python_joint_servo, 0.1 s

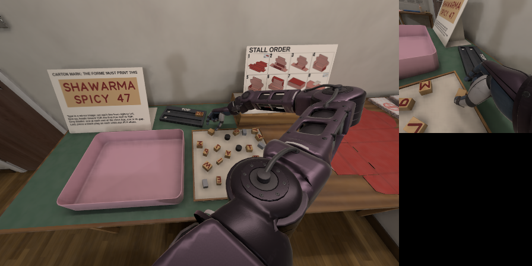R joints 73 104 -101 94 148 -38 -34, 349 -445 63, 4 54 -84, 100 -7 0, 26, tips 12 12 105, 12 66 105, 5 37 62, -8 34 55, -18 33 50. Torso joints 605. Base. Head -49 49. Camera 101 -63 524, 43 -50 -75, -76 -65 0
arm.servo_j([1.277, 1.815, -1.759, 1.638, 2.586, -0.660, -0.594])
arm.gripper.move(0.026)
arm.move_thumb(0.012, 0.012, 0.105)
arm.move_index(0.012, 0.066, 0.105)
arm.move_middle(0.005, 0.037, 0.062)
arm.move_ring(-0.008, 0.034, 0.055)
arm.move_little(-0.018, 0.033, 0.050)
torso.move(0.605)
base.move(0.000, 0.000, 0.000)
head.move(-0.860, 0.849)

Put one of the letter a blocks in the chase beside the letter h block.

arm.servo_j([1.291, 1.795, -1.814, 1.620, 2.630, -0.636, -0.651])
arm.move_index(0.012, 0.067, 0.105)
arm.move_middle(0.005, 0.037, 0.061)
arm.move_ring(-0.008, 0.035, 0.055)
arm.move_little(-0.018, 0.032, 0.050)
head.move(-0.858, 0.849)
